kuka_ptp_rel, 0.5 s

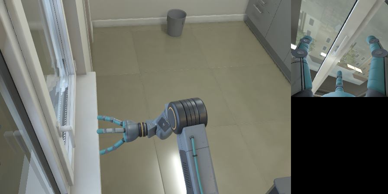R joints 84 46 110 62 106 81, 361 -466 1084, 100 0 0, 0 100 1, 142, tips 0 -82 147, 71 41 147, -71 41 147. Torso joints 544. Camera 327 188 1989, -14 -67 -73, -99 15 5

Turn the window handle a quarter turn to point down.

PTP_REL {A1 0.10, A2 -0.05, A3 0.07, A4 -0.12, A5 0.07, A6 -0.05}
